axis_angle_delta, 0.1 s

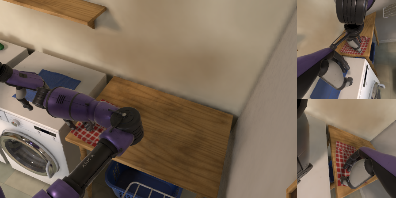R 734 -103 39, 0 1 -100, 78 -63 0, 40, tips 26 49 218, 36 115 220, 7 115 219, -22 116 213, -48 119 191. L 688 130 133, -1 -1 -100, -71 71 0, 40, tips 26 -49 217, 36 -115 220, 7 -115 219, -22 -116 213, -48 -120 191. Camera -43 -713 1222, 68 19 -70, 36 -93 9

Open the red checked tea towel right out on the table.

right position: 0.0 0.0 -0.6; rotation: -0.71 -0.28 -0.64 0.6; gripper: 4.0; thumb: 0.0 0.0 0.0; middle: 0.0 0.0 0.0; little: 0.0 0.0 0.0
left position: 0.0 0.0 0.1; rotation: 0.40 -0.87 -0.28 0.3; gripper: 4.0; thumb: 0.0 0.0 0.0; index: 0.0 0.0 0.0; little: 0.0 0.0 0.0
